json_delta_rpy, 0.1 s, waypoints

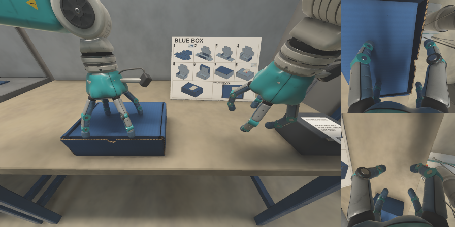R 384 -193 923, 27 -1 -96, -76 61 -22, 70, tips 0 -42 123, 41 0 123, 0 42 123, -41 0 123. L 397 141 896, -9 0 -100, -70 -72 7, 126, tips 0 73 123, 69 0 124, 0 -69 124, -73 0 123. Base. Head 0 36. Camera 164 0 1089, 81 0 -59, 0 -100 0

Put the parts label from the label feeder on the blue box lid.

{"right": {"position": {"x": -3.3, "y": -8.0, "z": -6.6}, "rotation": {"roll": -2.3, "pitch": -4.8, "yaw": 6.6}, "grip": 0.40, "thumb": {"thumb_x": 0.0, "thumb_y": 11.0, "thumb_z": 0.0}, "index": {"index_x": -12.0, "index_y": 0.0, "index_z": 0.0}, "middle": {"middle_x": 0.0, "middle_y": -12.0, "middle_z": 0.0}, "ring": {"ring_x": 12.0, "ring_y": 0.0, "ring_z": 0.0}}, "left": {"position": {"x": 0.8, "y": 0.0, "z": 7.1}, "rotation": {"roll": 0.0, "pitch": -0.3, "yaw": 0.0}, "thumb": {"thumb_x": 0.0, "thumb_y": -0.3, "thumb_z": 0.4}, "index": {"index_x": 3.0, "index_y": 0.0, "index_z": -1.0}, "middle": {"middle_x": 0.0, "middle_y": -3.0, "middle_z": -1.0}, "ring": {"ring_x": 0.7, "ring_y": 0.0, "ring_z": -0.4}}, "base": {"forward": 0.1, "left": 0.0, "turn_left": 0.0}, "head": {"pan": 0.0, "tilt": 0.2}}
